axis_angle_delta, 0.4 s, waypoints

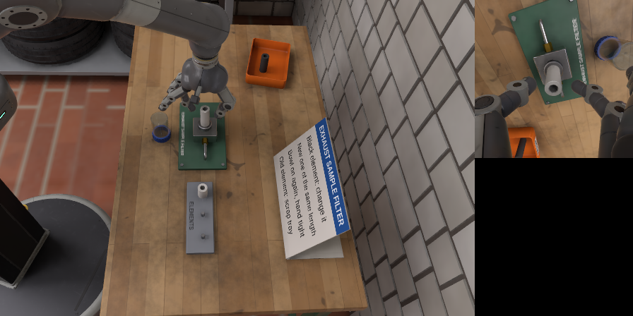R 534 369 980, 0 0 -100, -100 -2 0, 52, tips 0 -38 176, 30 108 169, 0 37 178, -30 107 169. Camera 764 -289 1824, -10 53 -84, 95 29 7

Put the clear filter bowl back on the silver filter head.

position: -2.6 -0.9 4.9; rotation: 0.04 -0.05 1.00 2.9; gripper: 8.5; thumb: 0.0 -1.6 0.0; index: 0.0 1.5 -1.1; middle: 0.0 1.6 0.0; ring: 0.0 1.7 -1.2
